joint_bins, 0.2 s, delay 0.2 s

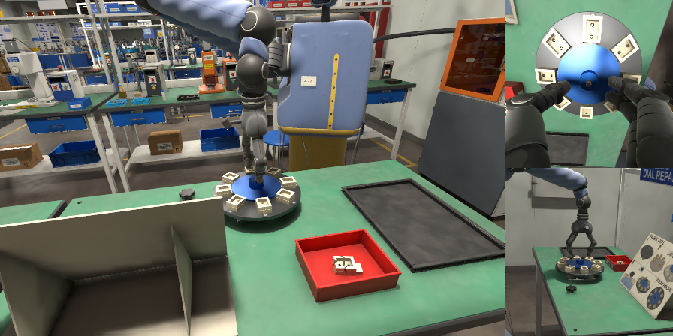R joints 122 33 -118 113 -71 20 -39, 708 -155 130, 0 0 -100, -91 -42 0, 64, tips 0 -44 176, 15 42 178, -15 42 178. Torso joints 553. Camera 1352 16 473, -86 -24 -46, -25 97 -4

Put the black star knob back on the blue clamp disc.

132 134 125 129 126 130 104 107 128 128 128 128 128 128 128 128 128 128
